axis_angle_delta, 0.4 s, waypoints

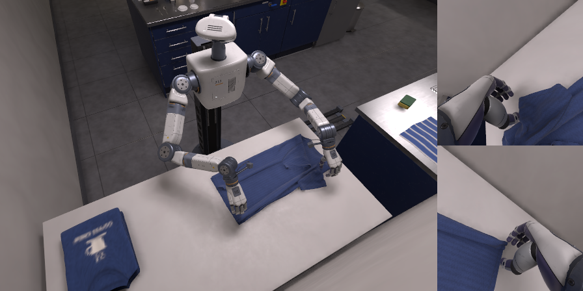R 656 -206 103, 4 -1 -100, 100 -8 4, 39, tips 15 20 125, 21 74 125, 4 73 125, -12 74 122, -28 76 109. L 703 289 102, 4 0 -100, -100 4 -4, 38, tips 15 -20 125, 21 -74 125, 4 -74 125, -13 -74 122, -28 -76 109. Base. Camera 996 -490 1183, -52 27 -81, 46 89 0

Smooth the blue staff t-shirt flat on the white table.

right position: 4.4 1.4 -1.6; rotation: 0.11 0.41 0.90 4.9; gripper: 3.8; thumb: -0.1 0.0 0.0; index: 0.0 -0.1 0.0; middle: 0.0 0.1 0.0; ring: 0.0 0.1 0.0; little: 0.0 0.0 0.0
left position: 3.3 -1.3 -2.8; rotation: 0.02 0.22 -0.98 9.9; gripper: 3.8; thumb: 0.0 -0.1 0.0; index: 0.0 0.0 0.0; middle: 0.0 0.0 0.0; ring: 0.0 0.1 0.0; little: 0.0 0.0 0.0
base: 0.0 0.0 0.0
